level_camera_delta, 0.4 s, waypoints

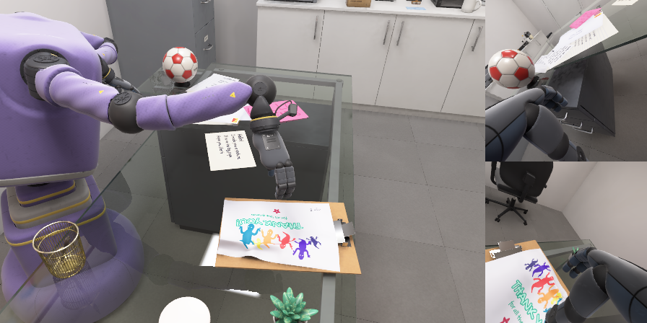R 79 506 622, 0 100 1, 26 1 -96, 62, tips 17 1 106, 26 79 107, 7 79 107. L -454 647 1279, -5 100 -3, -85 -6 -52, 83, tips 17 11 104, 26 -92 107, 7 -92 107. Camera 656, 0 59 81, 100 0 0

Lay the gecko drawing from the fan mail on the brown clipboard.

done
